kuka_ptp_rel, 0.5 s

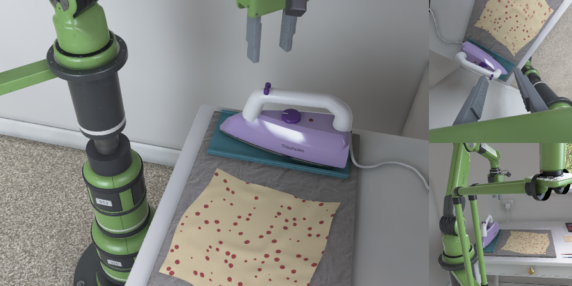R joints -30 22 88 -23 82 8, 355 210 311, 0 0 -100, -2 -100 0, 53. Camera 890 -212 769, -61 36 -70, 51 86 0

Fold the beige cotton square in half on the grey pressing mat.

PTP_REL {A1 13.96, A2 3.71, A3 7.59, A4 4.88, A5 -14.20, A6 -6.69}
GRIP(46.1)
